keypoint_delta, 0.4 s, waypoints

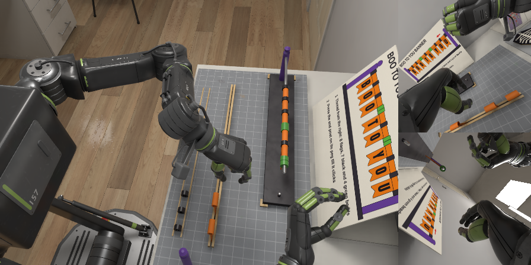R 220 606 256, 91 -12 40, -42 -27 87, 6, tips 15 36 124, 21 58 125, 4 58 125, -13 58 122, -28 60 109. L 27 693 366, 1 100 0, -99 1 16, 15, tips 15 -26 125, 15 -68 125, 6 -43 74, -10 -41 66, -21 -39 59. Base. Camera 844, -6 81 59, 100 7 0

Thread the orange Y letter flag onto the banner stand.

R500500500502501496498499504i500499500m500500500r500500500l500500500 L458539481493499502502500500t500500500i500500500m500499500r500500500l500500499 B500500500
